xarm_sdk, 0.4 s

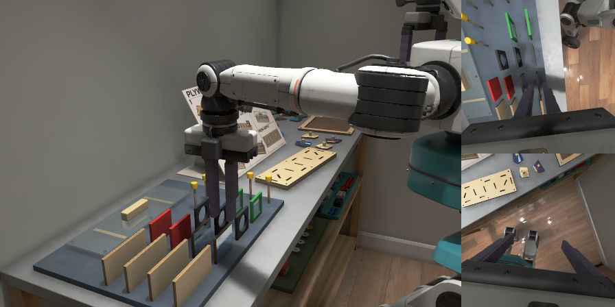R 336 -163 295, 0 0 -100, 0 -100 0, 128. L 170 585 110, 0 0 -100, -82 -57 0, 24. Base. Camera -464 907 483, 83 -45 -34, -48 -88 -2
right.set_servo_cartesian([335.9, -162.7, 295.3, -179.9, 0.0, 0.0])
right.set_gripper_position(850)
left.set_servo_cartesian([170.3, 585.5, 109.7, 179.9, -0.1, -55.3])
left.set_gripper_position(160)
base.move(0.0, 0.0, 0.0)

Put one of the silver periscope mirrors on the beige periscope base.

left.set_servo_cartesian([168.5, 588.9, 73.9, 179.9, -0.1, -54.8])
base.move(0.1, 0.1, 0.0)
